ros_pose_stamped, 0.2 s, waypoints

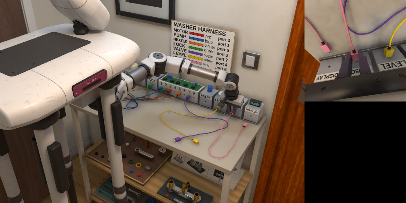R 812 -348 60, 34 0 -94, 0 100 0, 17. Base. Camera -544 -790 965, 70 49 -52, 57 -82 -1
pose: {position: {x: 0.8117, y: -0.3482, z: 0.0600}, orientation: {x: 0.000, y: 0.985, z: 0.002, w: 0.174}}
gripper: {position: 0.0168}
base: {forward: 0.0000, left: 0.0000, turn_left: 0.000}

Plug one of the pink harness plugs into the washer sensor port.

pose: {position: {x: 0.8137, y: -0.3492, z: 0.0490}, orientation: {x: 0.000, y: 0.985, z: 0.001, w: 0.174}}
gripper: {position: 0.0000}
